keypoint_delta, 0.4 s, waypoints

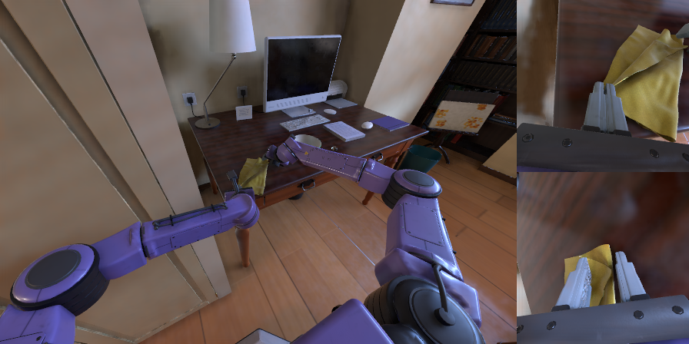R 47 474 649, -33 67 67, 87 50 -7, 34. L -80 483 467, -18 48 86, 98 0 20, 2. Camera 504, 0 65 76, 100 0 0

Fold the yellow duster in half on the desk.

R498500501519510499481489502 L500501500495501500504501501
